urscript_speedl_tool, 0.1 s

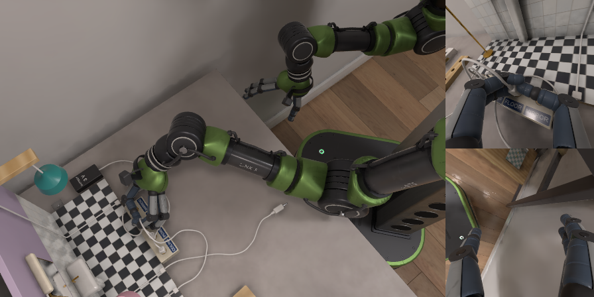R 118 1008 548, -46 88 -8, -85 -41 32, 126, tips 0 -75 146, 12 74 147, -12 74 147. L -198 870 181, -27 50 -82, -77 40 50, 0, tips 0 4 127, 12 -2 129, -12 -17 131. Camera 1684, -2 92 38, 100 2 0

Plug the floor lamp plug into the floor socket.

speedl(in_tool([0.000, 0.000, 0.000, 0.00, 0.00, 0.00]), a=5) # right
rq_move(0) # right
set_thumb([0.000, 0.000, 0.000]) # right
set_index([0.000, 0.000, 0.000]) # right
set_middle([0.000, 0.000, 0.000]) # right
speedl(in_tool([0.000, 0.000, 0.000, 0.00, 0.00, 0.00]), a=5) # left
rq_move(255) # left
set_thumb([0.000, 0.000, 0.000]) # left
set_index([0.000, -0.011, 0.013]) # left
set_middle([0.000, 0.000, 0.000]) # left
